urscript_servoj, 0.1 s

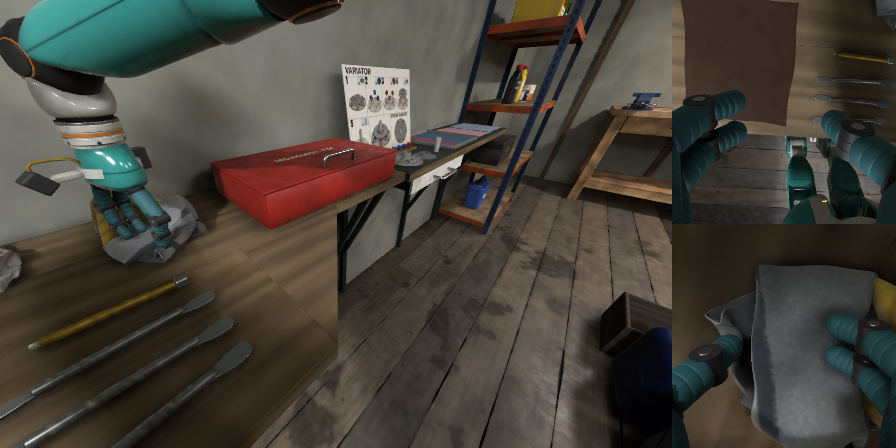R joints 90 17 -87 34 97 -74 13, 614 -65 852, 5 1 -100, 93 37 5, 56, tips 0 -37 145, 12 36 146, -12 36 146. L joints 121 72 -80 106 -69 93 -28, 430 188 1192, 21 0 -98, 0 -100 0, 50, tips 0 34 145, 12 -33 147, -12 -33 147. Torso joints 486. Base. Head -46 32. Camera 171 -64 1064, 59 -61 -53, -72 -70 0
servoj([1.5775, 0.2965, -1.5138, 0.5892, 1.6877, -1.2858, 0.2196]) # right
rq_move(142) # right
set_thumb([0.000, -0.037, 0.145]) # right
set_index([0.012, 0.036, 0.146]) # right
set_middle([-0.012, 0.036, 0.146]) # right
servoj([2.1094, 1.2516, -1.4008, 1.8573, -1.2043, 1.6178, -0.4951]) # left
rq_move(154) # left
set_thumb([0.000, 0.034, 0.145]) # left
set_index([0.012, -0.033, 0.147]) # left
set_middle([-0.012, -0.033, 0.147]) # left
set_torso([0.486])
set_base([0.000, 0.000, 0.0000])
set_head([-0.7998, 0.5573])

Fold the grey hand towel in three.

servoj([1.5737, 0.2907, -1.5134, 0.5792, 1.6863, -1.2836, 0.2148]) # right
rq_move(141) # right
rq_move(153) # left
